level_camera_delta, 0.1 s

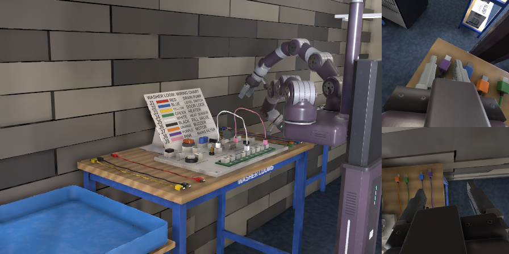R 324 290 2387, -45 84 31, 57 0 82, 85. L 574 477 2072, 73 62 -29, -37 0 -93, 36. Base. Camera 479, 0 20 98, 100 -1 0

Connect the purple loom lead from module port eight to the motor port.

L500500500500500500464 B500500500
